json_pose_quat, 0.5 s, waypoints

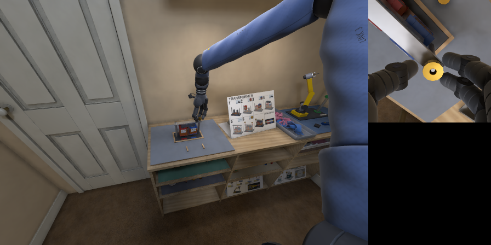R 798 -268 160, 0 -1 -100, 66 -75 0, 30, tips 0 -27 177, 15 26 178, -15 25 178. Camera 142 -23 629, 79 -17 -59, -21 -98 0
{"arm": {"position": [0.798, -0.268, 0.160], "rotation": [0.003, 0.936, 0.353, -0.002], "gripper": 0.030, "thumb": [0.000, -0.027, 0.177], "index": [0.015, 0.026, 0.178], "middle": [-0.015, 0.025, 0.178]}}

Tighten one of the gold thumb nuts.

{"arm": {"position": [0.799, -0.268, 0.162], "rotation": [0.002, 0.941, 0.340, -0.002], "gripper": 0.020, "thumb": [0.000, -0.022, 0.177], "index": [0.015, 0.021, 0.178], "middle": [-0.015, 0.020, 0.178]}}
